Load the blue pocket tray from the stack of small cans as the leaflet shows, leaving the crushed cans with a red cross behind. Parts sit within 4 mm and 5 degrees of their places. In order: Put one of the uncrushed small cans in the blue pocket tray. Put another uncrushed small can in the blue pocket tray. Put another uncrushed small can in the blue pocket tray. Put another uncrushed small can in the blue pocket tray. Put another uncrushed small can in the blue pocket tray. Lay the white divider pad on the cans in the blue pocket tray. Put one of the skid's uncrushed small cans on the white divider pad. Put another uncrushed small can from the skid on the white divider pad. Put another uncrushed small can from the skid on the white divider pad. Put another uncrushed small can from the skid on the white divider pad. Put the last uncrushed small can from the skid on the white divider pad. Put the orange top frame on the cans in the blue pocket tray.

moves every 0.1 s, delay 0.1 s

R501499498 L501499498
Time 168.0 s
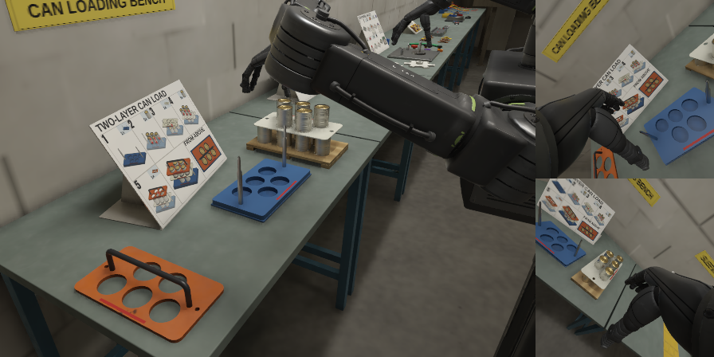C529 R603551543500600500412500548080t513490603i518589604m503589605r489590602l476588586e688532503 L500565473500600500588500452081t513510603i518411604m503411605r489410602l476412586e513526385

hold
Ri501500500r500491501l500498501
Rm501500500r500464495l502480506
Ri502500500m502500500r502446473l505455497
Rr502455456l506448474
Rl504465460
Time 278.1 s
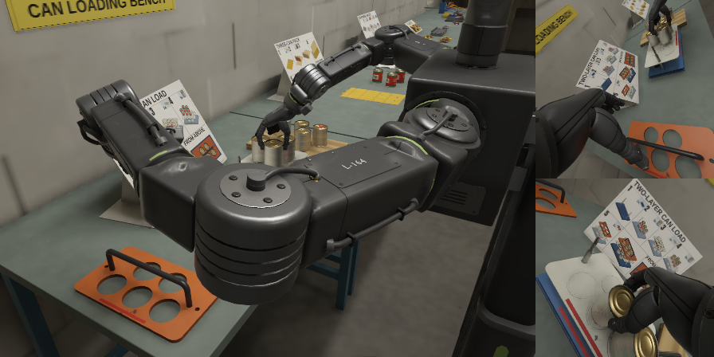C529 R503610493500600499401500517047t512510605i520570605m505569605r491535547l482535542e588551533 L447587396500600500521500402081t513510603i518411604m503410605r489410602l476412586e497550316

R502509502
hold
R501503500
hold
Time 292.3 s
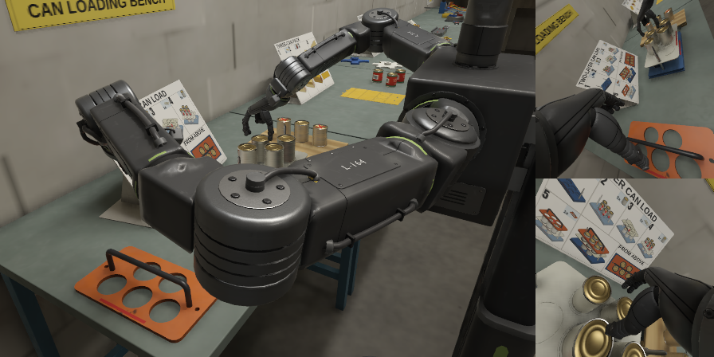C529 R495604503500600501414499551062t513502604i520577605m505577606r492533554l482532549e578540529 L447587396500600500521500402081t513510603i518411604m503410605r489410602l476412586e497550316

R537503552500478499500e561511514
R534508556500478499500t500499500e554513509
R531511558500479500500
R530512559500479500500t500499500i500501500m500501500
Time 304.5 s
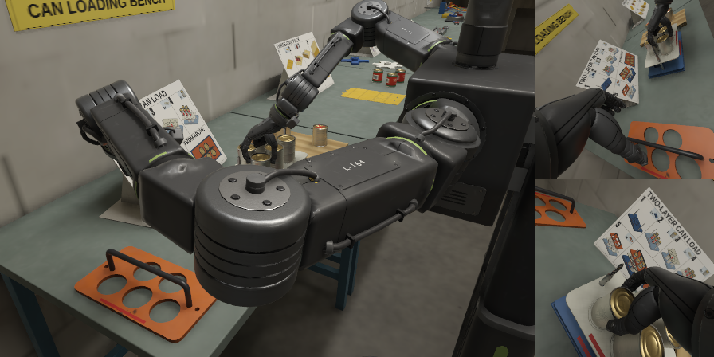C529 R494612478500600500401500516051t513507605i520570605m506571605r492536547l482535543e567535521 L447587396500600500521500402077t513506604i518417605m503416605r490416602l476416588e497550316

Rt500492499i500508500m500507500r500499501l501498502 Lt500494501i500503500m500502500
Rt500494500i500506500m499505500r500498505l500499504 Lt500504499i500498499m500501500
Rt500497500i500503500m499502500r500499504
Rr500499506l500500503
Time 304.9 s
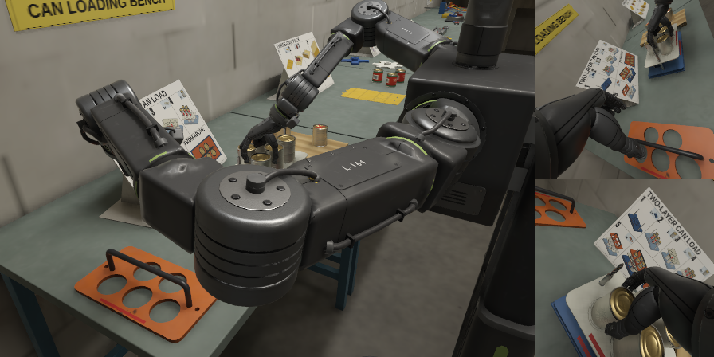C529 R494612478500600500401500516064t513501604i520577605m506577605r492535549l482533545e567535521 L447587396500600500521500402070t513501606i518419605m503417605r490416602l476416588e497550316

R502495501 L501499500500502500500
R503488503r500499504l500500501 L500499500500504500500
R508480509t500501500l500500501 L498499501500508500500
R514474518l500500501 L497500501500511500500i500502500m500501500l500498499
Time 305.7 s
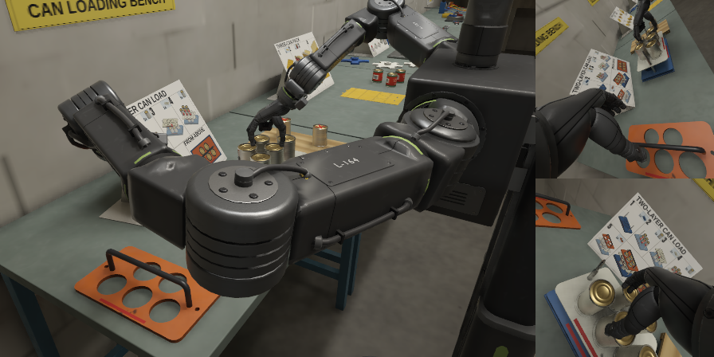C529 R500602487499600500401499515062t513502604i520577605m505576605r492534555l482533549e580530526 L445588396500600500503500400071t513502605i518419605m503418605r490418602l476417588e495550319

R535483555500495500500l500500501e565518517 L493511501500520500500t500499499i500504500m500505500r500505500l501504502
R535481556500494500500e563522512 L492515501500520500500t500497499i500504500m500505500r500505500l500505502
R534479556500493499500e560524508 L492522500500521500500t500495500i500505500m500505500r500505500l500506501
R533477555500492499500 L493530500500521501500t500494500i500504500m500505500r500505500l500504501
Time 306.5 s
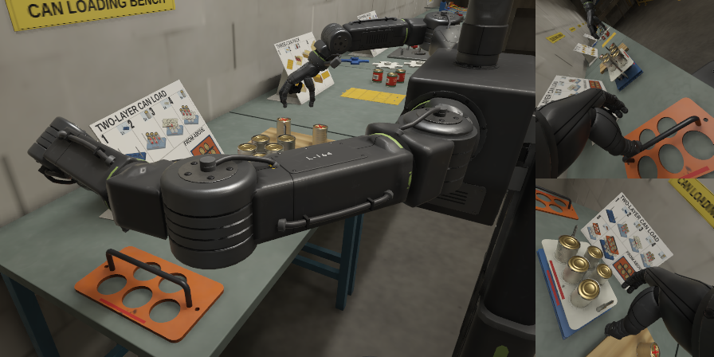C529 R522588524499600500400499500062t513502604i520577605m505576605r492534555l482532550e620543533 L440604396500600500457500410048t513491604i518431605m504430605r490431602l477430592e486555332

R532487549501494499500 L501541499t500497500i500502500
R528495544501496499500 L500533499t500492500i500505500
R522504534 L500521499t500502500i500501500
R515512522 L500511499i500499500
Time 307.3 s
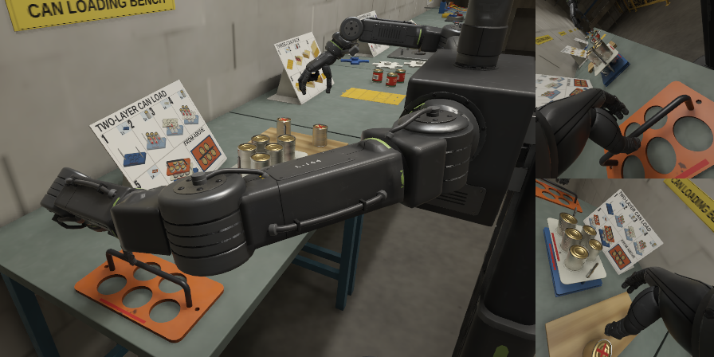C529 R536587547500600500400500492062t513502604i520577605m505576605r492534555l482532550e631550532 L439622396500600500452500412042t513488604i518433605m504433605r490432602l477431592e484561336

R501500499500499500500
hold
hold
hold
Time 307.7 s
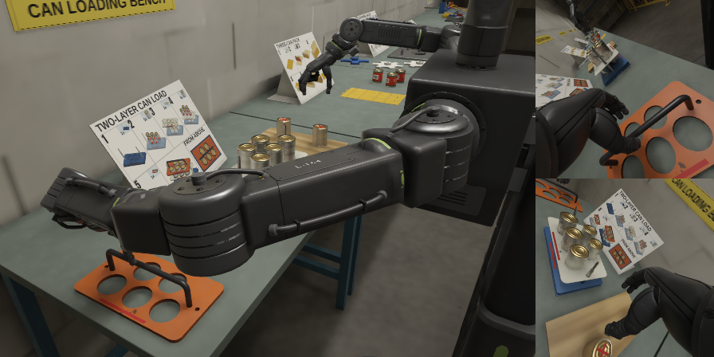C529 R536587547500600500400500491062t513502604i520577605m505576605r492534555l482532550e631550532 L439622396500600500452500412042t513488604i518433605m504433605r490432602l477431592e484561336

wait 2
R500499498
hold
R500499498
hold
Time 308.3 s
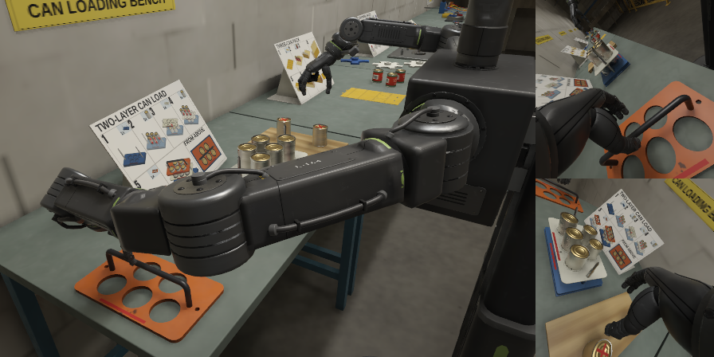C529 R536587547500600500400500491062t513502604i520577605m505576605r492534555l482532550e631550532 L439622396500600500452500412042t513488604i518433605m504433605r490432602l477431592e484561336

hold
L501501499t500499500
L501506499500501500500t500497500i500501500m500501500r500503500l500503500
L502513499t500491499i500505499m500502499r500504500l500504500
L502520499500501501500t500499500i500501500m500501500
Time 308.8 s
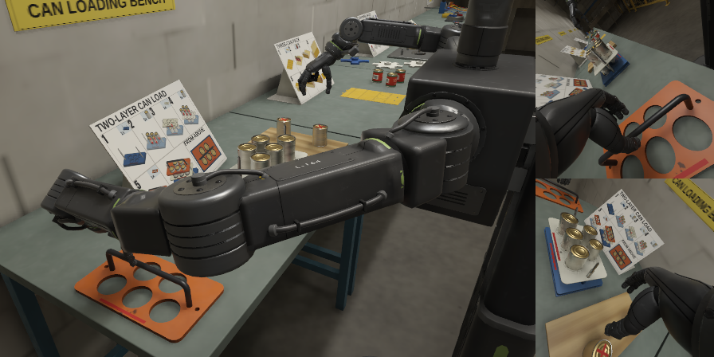C529 R536587547500600500400500491062t513502604i520577605m505576605r492534555l482532550e631550532 L440624396500600500451500413038t513485604i517435605m504434605r490434602l477433592e484562337

L501524499t500491499i500505500m500503500
L500523499t500502500i500501500m500501500
L501519500t500497500i500502500r500504500l500504500
L501512500t501488497i500507499m500504499r500506500l500506500
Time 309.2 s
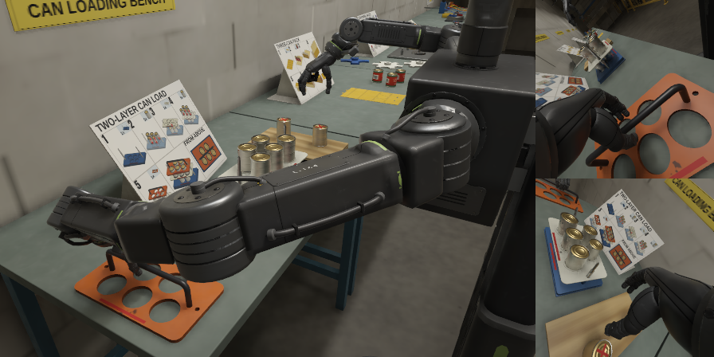C529 R536587547500600500400500491062t513502604i520577605m505576605r492534555l482532550e631550532 L439631396500600500451500413032t513481604i517438605m504436605r490436602l477435592e484565338

Lt500497500i500504500m500504500r500504500l500504500
Lt500498501i500504501r500505500l500505500
Lt499502502i500503501m500503501r500505500l500505500
Lt500499501i500504500m500504501r500505500l500505500
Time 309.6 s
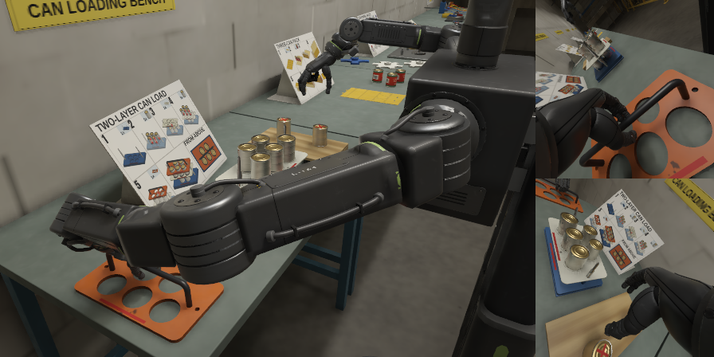C529 R536587547500600500400500491062t513502604i520577605m505576605r492534555l482532550e631550532 L439633396499600500451500413023t513477604i517442606m504439605r490442602l477441592e484567339

Lt500497500i500507499m500504500r500505500l500505500
Lt500495500i500506500m500505500r500505500l500505500
Li500505500m500505500r500505500l500505500
Lt500496500i500505500m500505500r500505500l500505500
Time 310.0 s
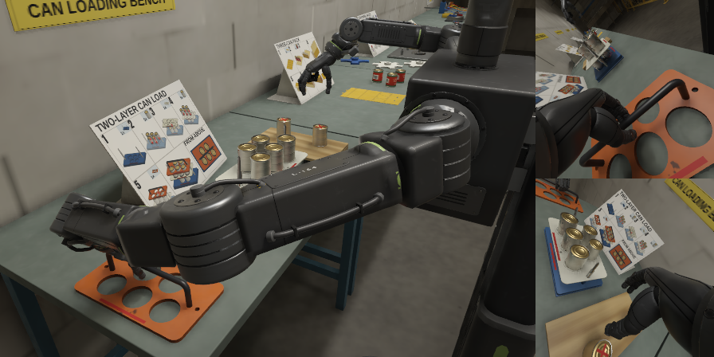C529 R536587547500600500400500491062t513502604i520577605m505576605r492534555l482532550e631550532 L439633396499600500451499413014t513474605i517449605m504444605r490449602l476447592e484567339

Lt500495500i500506500m500505500r500505500l500505500
Lt500495500i500505500m500505500r500505500l501505500
Lt500495500i500506500m500505500r500505500
Lt500499500m500505500r500504500l501500500
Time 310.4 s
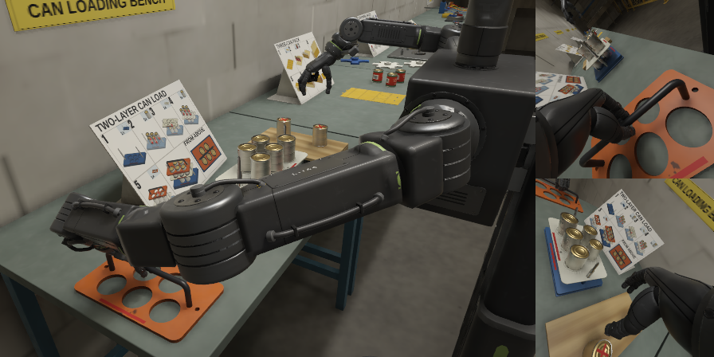C529 R536587547500600500400500491062t513502604i520577605m505576605r492534555l482532550e631550532 L440633396499600500451499413004t513469605i517455606m504450606r490454602l476452592e484567339

Li500502500m500505500
L501496499t500499499m500505500r500501499
L501493499t501486496i499508497m500502499r500502499l500501500
L501487499t503474489i499515494m500504497r500503498l500502499
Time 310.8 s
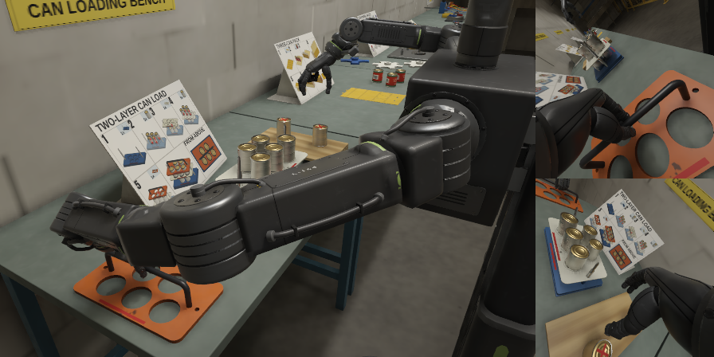C529 R536587547500600500400500491062t513502604i520577605m505576605r492534555l482532550e631550532 L440633396499600500451499413003t513471605i518455606m504456606r489456603l477452592e484566338

L501481500t504465482i498520491m500506496r501504498
L502472500i497520490r501505498l500502499e500486496
L504462501t503468483m500503498
L506452503
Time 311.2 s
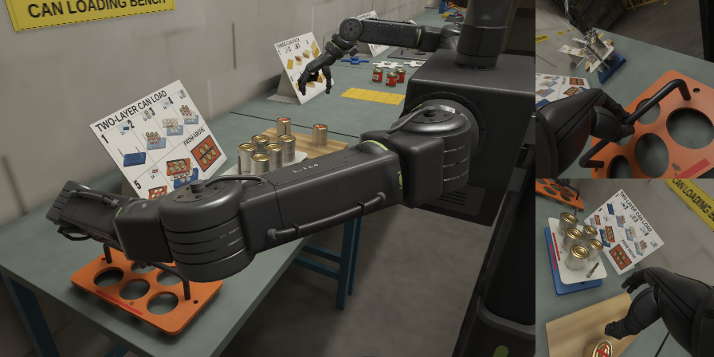C529 R536587547500600500400500491062t513502604i520577605m505576605r492534555l482532550e631550532 L440626396499600500451499413000t513467604i519457606m503459603r490457602l477453591e484564337

L508445507
L514441514501497499500
L521440521501493499500e505478491
L530447528501489499500e506480489
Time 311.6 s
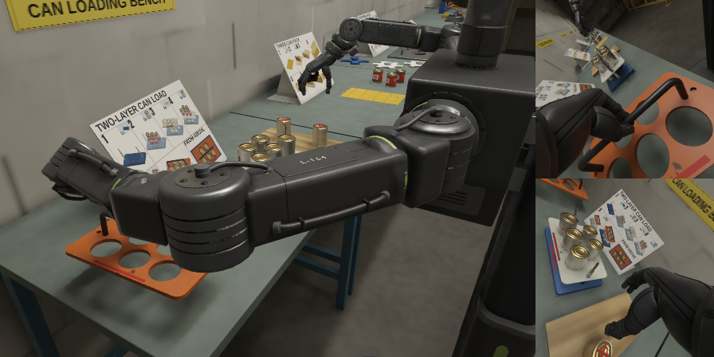C529 R536587547500600500400500491062t513502604i520577605m505576605r492534555l482532550e631550532 L443608400499600500453500412000t513466604i518457606m503459603r490458602l477453591e485557334

L538457534501485499500e506484489
L544468540501483499500e504486494
L546474545502482499500
L546478548502480499500i498520490l502502500
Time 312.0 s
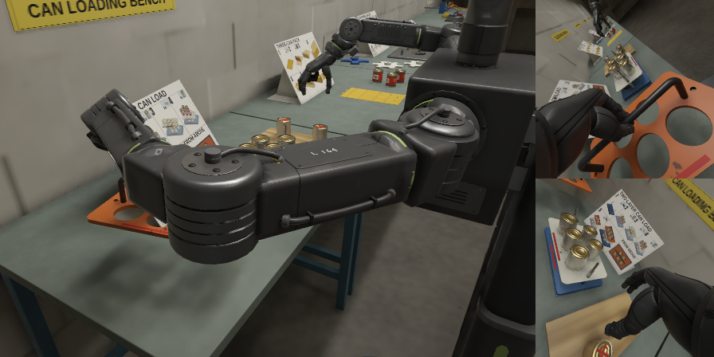C529 R536587547500600500400500491062t513502604i520577605m505576605r492534555l482532550e631549532 L455594412500600500469500405000t513466604i518457606m503459603r490458602l477453591e488551330

L545479549503479499500
L544480550503477499500
L542481552503476500500e491478525
L539479554503474500500e490472534
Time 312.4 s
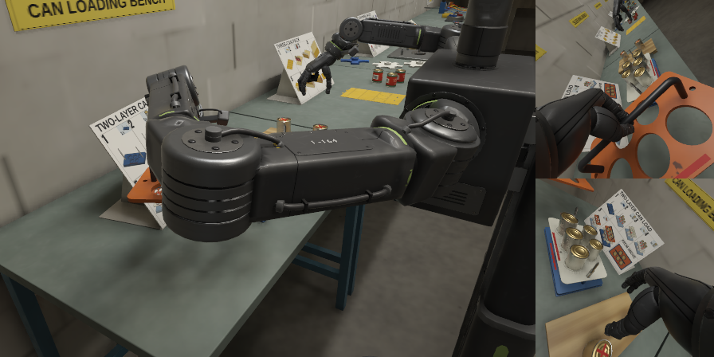C529 R536587547500600500400500491062t513502604i520577605m505576605r492534555l482532550e631550532 L469588429500600502494502400000t513466604i517457606m503459603r490458602l478454592e487547332

L536478555503473500500e490468543
L534480556503472500500
L532483558503471501500
L530487559503471501500t503471484l500502499
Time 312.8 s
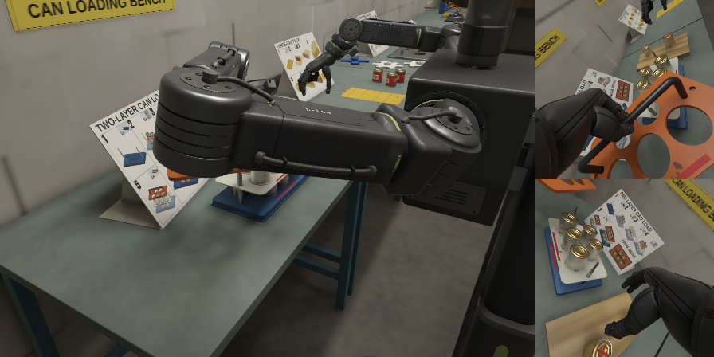C529 R536587547500600500400500491062t513502604i520577605m505576605r492534555l482532550e631550532 L481581448499600503526504403000t513466604i517457606m503459603r490459602l478454592e483537346

L528491561503472501500
L526495563503473501500e508480582
L523498565503474502500e514485584
L521501564503476502500e521490583
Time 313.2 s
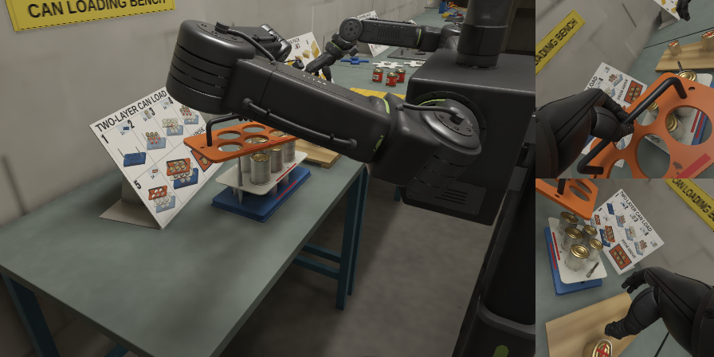C529 R536587547500600500400500491062t513502604i520577605m505576605r492534555l482532550e631550532 L490579472496600505559506419000t513466604i517457606m503459603r490459602l477454591e484527378

L519503562503477502500e525497578
L516508556502479502500e528503572
L514512549502482501500e531504565
L510518537501488501500e525508548
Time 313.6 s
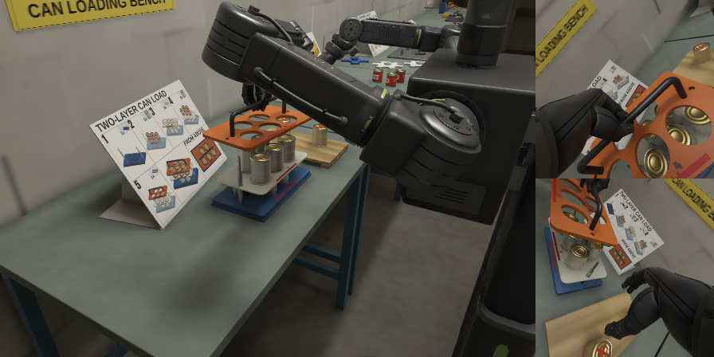C529 R536587547500600500400500491062t513502604i520577605m505576605r492534555l482532550e631550532 L495580490494600505575508435000t513465604i517457606m503459603r490459602l477454591e490526397

L507520524t502471485i498521490m500501500e517510533
L504516512
hold
hold
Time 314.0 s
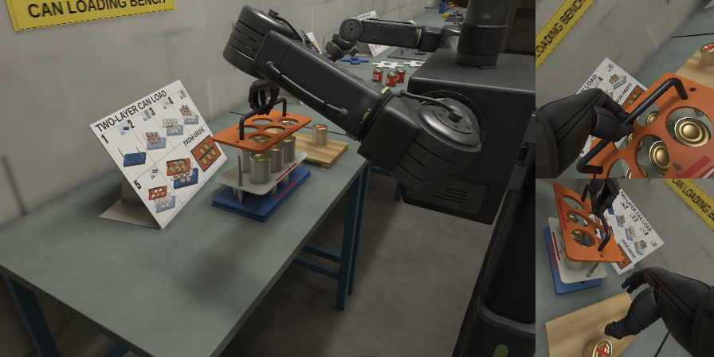C529 R536587547500600500400500491062t513502604i520577605m505576605r492534555l482532550e631550532 L497587499493600505580508441000t513466604i518456606m503459603r490459602l477454591e497528410

hold
hold
hold
hold
L500499497
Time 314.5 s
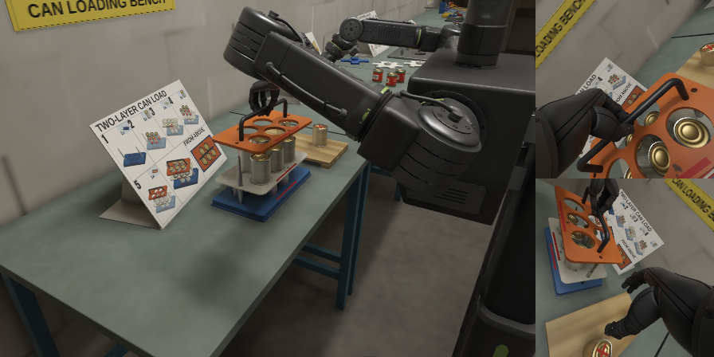C529 R536587547500600500400500491062t513502604i520577605m505576605r492534555l482532550e631550532 L497587499493600505580509441000t513466604i518456606m503459603r490459602l477454591e497529411

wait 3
L500498498
hold
hold
L500500498500499500500
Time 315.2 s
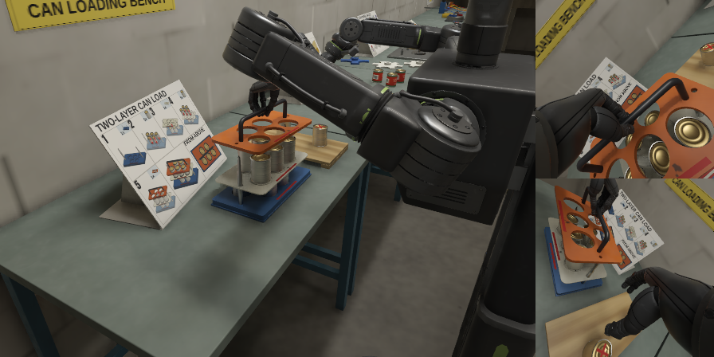C529 R536587547500600500400500491062t513502604i520577605m505576605r492534555l482532550e631550532 L497587499493600505580509441000t513466604i518456606m503459603r490459602l477454591e497529410

L500502498500498500500
L500504497500497500500
L499505497501497499500
L499506497501497499500
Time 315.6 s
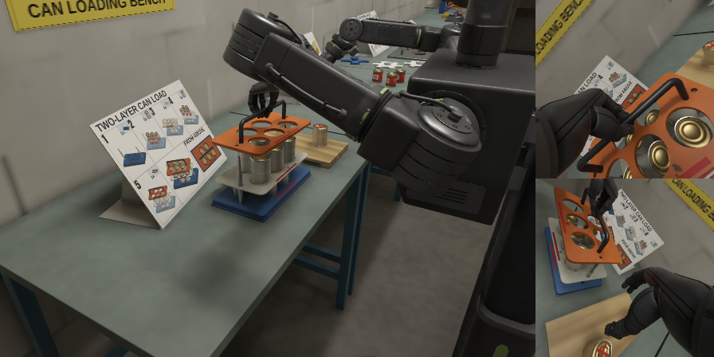C529 R536587547500600500400500491062t513502604i520577605m505576605r492534555l482532550e631550532 L497589499493600505581509443000t513466604i518456606m503459603r490459602l477454591e497529411

L499506497500497499500
L500505497500497500500e498510503
L501505498500498500500e498512504
L501505498e497512502
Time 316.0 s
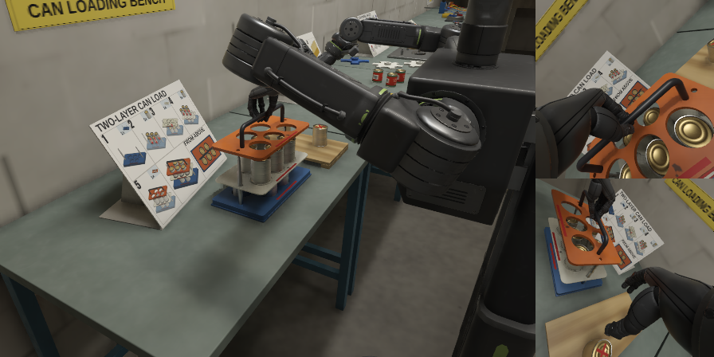C529 R536587547500600500400500491062t513502604i520577605m505576605r492534555l482532550e631550532 L496591498494600505583508445000t513466604i518456606m503459603r490459602l477454591e496531411

L501506498t502471484i497522489m501500500r500501500e498510502
L501506498
L501506498
L501505499m500503498r500503499
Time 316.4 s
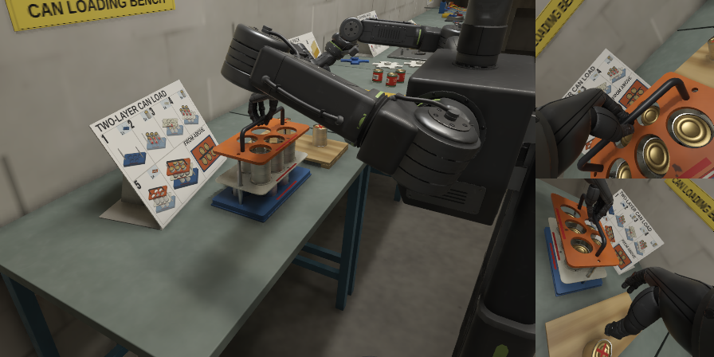C529 R536587547500600500400500491062t513502604i520577605m505576605r492534555l482532550e631550532 L496594498494600505584508446000t513466604i518456606m504459603r490458602l477453592e495534411

L500505499
L500506498
L500506498
L501506498
